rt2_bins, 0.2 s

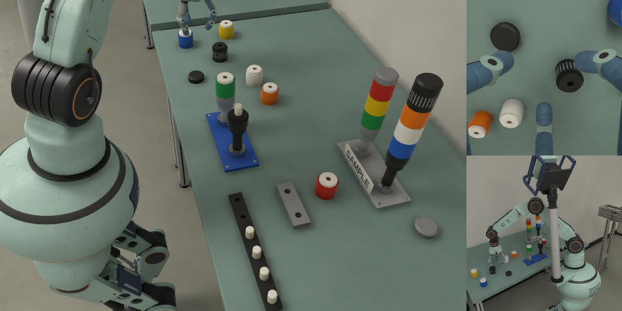R 303 452 146, 0 -2 -100, 70 71 -1, 63, tips 0 -40 147, 34 20 146, -35 20 147. Base. Camera 134 -693 804, 17 66 -73, 97 -24 1

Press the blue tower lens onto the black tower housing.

0 124 165 117 128 128 128 141 128 128 128 128 128 128 128 128 128 128 128 128
